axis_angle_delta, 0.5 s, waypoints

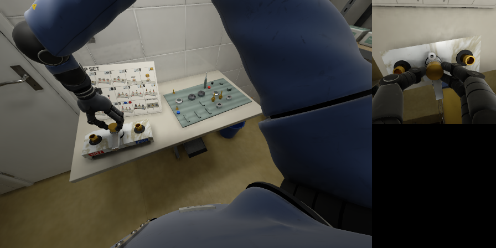R 586 202 133, 0 -4 -100, -18 -98 4, 31, tips 0 -28 176, 15 25 178, -15 26 178. Base. Camera 130 -23 592, 62 -18 -77, -28 -96 0

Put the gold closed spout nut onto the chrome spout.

position: 0.0 0.0 0.0; rotation: 0.00 0.01 -1.00 16.2; gripper: 1.6; thumb: 0.0 1.9 -0.7; index: 0.0 -1.7 -0.5; middle: 0.0 -1.4 -0.4
